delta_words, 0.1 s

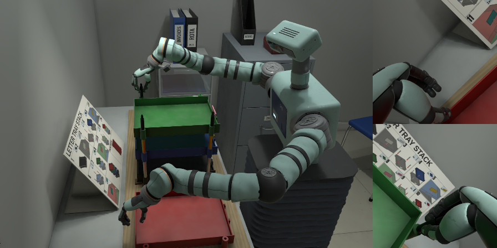R -172 582 1195, -5 100 1, -99 -5 -13, 6, tips 13 28 104, 18 47 105, 4 48 105. L -144 795 695, 0 100 0, 99 0 13, 29, tips 12 -18 104, 18 -60 105, 4 -60 105. Base. Camera 888, 1 53 85, 100 -3 0

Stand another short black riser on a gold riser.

R down 5 close 6t501507498i499494498m500498499 L right 0 tipaway 0t500500500i500499500m500500500 B500500500
